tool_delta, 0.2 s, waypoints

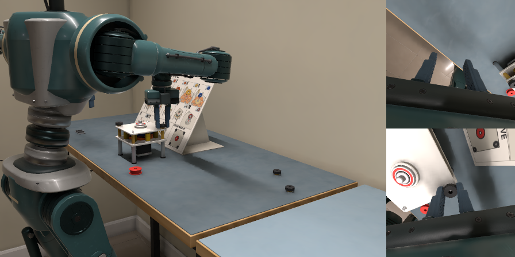R -106 334 1403, 0 100 -1, 94 1 35, 23. L -412 292 1569, 0 100 0, 89 0 -45, 50. Base. Camera 455, 0 24 97, 100 0 0

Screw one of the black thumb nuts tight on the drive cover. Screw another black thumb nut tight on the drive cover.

R501500500500500505491 L500500500 B500500500
